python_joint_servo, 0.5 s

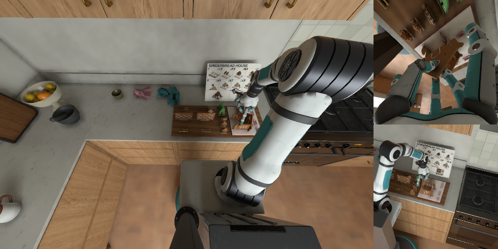R joints 20 21 113 -4 45 72, 513 -177 197, 0 -6 -100, 1 -100 6, 2, tips 0 -9 146, 89 -29 145, 6 7 147, -5 7 148, -91 -30 145. Torso joints 830. Camera 10 187 851, 51 1 -86, 1 -100 0
arm.servo_j([0.346, 0.367, 1.976, -0.075, 0.778, 1.265])
arm.gripper.move(0.002)
arm.move_thumb(0.000, -0.009, 0.146)
arm.move_index(0.089, -0.029, 0.145)
arm.move_middle(0.006, 0.007, 0.147)
arm.move_ring(-0.005, 0.007, 0.148)
arm.move_little(-0.091, -0.030, 0.145)
torso.move(0.830)

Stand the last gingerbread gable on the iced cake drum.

arm.servo_j([0.354, 0.423, 1.963, -0.052, 0.772, 1.228])
arm.gripper.move(0.012)
arm.move_thumb(0.000, 0.013, 0.131)
arm.move_index(0.089, -0.028, 0.145)
arm.move_middle(-0.008, -0.009, 0.133)
arm.move_ring(0.010, -0.014, 0.130)
